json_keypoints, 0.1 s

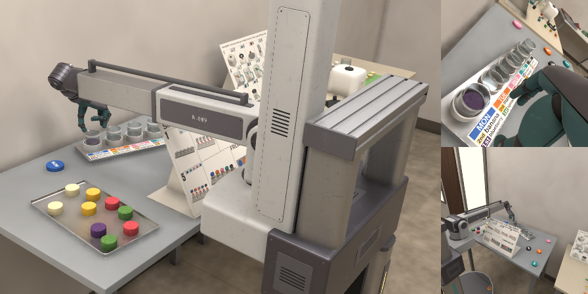R 786 -57 125, 0 -1 -100, -19 -98 1, 57, tips 16 13 122, 23 85 123, 6 83 123, -9 32 78, -19 32 70. Base. Camera -549 1120 914, 51 -74 -44, -80 -59 6
{"arm": {"points": [785.6, -56.4, 245.4, 793.0, -19.5, 125.2, 778.1, -94.7, 125.6], "thumb": [15.5, 12.5, 122.1], "index": [23.5, 85.4, 123.3], "middle": [6.1, 83.0, 123.0], "ring": [-8.8, 31.7, 78.2], "little": [-18.5, 32.1, 70.4]}, "base": [0.0, 0.0, 0.000]}

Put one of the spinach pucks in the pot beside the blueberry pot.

{"arm": {"points": [751.3, -22.9, 246.3, 759.3, 14.6, 126.1, 743.1, -61.7, 126.6], "thumb": [14.9, 12.8, 122.1], "index": [23.5, 85.6, 123.3], "middle": [6.1, 83.1, 123.0], "ring": [-8.8, 32.0, 78.1], "little": [-18.0, 32.2, 70.7]}, "base": [0.0, 0.1, 0.000]}
